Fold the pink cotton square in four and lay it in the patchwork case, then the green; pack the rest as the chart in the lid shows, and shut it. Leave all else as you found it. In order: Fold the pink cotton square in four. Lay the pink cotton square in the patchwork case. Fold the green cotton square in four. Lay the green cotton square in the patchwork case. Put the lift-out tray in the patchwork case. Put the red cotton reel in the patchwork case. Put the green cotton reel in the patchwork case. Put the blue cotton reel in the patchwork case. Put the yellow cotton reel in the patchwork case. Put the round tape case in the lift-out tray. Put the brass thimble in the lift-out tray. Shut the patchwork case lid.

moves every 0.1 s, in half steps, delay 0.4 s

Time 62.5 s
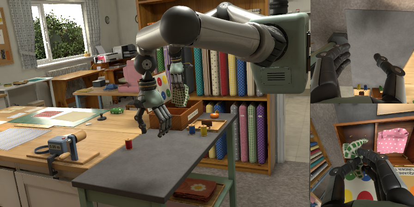C514 R521593693506599512455513412000t500488643i523497644m500505648r477495644e585497672 L486591514501600499413501549059t500539645i523463647m500462647r477462647e513506449

R476536449
R477538451
R478540453
R479544454497500504500
R481546458494498506500
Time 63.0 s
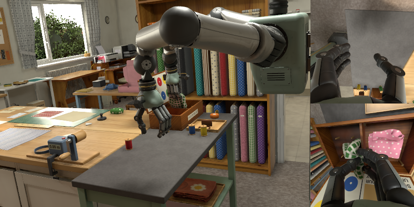C514 R513603679509598517455519413000t500488643i523497644m500505648r477495644e575503665 L486591514501600500413501549059t500539645i523463647m500462647r477462647e513506449

R484544463486500508500e491546505
R487536468481500511500
R491530475481500511500
R494522481484500509500
R497510490490500506500
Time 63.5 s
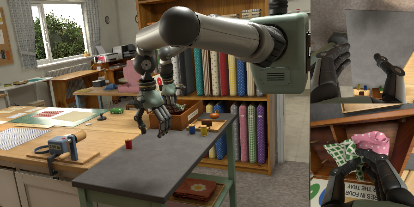C514 R506615666507599514455515412000t500488643i523497644m500505648r477495644e569512663 L486591514501600500413501549059t500539645i523463647m500462647r477462647e513506449

R500502496
hold
hold
hold
hold
